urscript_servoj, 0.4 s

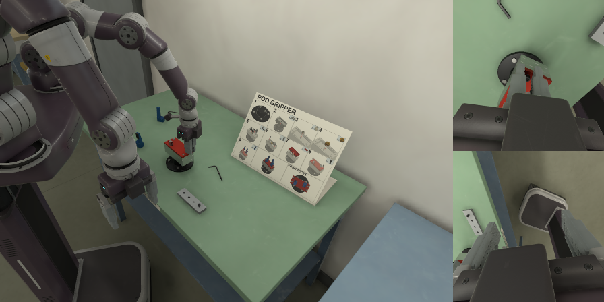R joints 31 13 20 124 0 23 26, 308 -339 1085, 0 0 -100, -84 -54 0, 94. L joints -13 52 34 67 0 28 -31, 491 90 906, -1 0 -100, -70 -72 0, 13. Torso joints 855. Base. Camera 401 -806 1602, 20 76 -62, 97 -23 3
servoj([0.5459, 0.2302, 0.3515, 2.1663, 0.0018, 0.3955, 0.4506]) # right
rq_move(0) # right
servoj([-0.2248, 0.9034, 0.5922, 1.1657, -0.0005, 0.4851, -0.5453]) # left
rq_move(221) # left
set_torso([0.855])
set_base([0.000, 0.000, 0.0000])

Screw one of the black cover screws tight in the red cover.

servoj([-0.2031, 0.9073, 0.5861, 1.1647, 0.0098, 0.4889, 0.3684]) # left
set_base([0.000, 0.000, -0.0001])
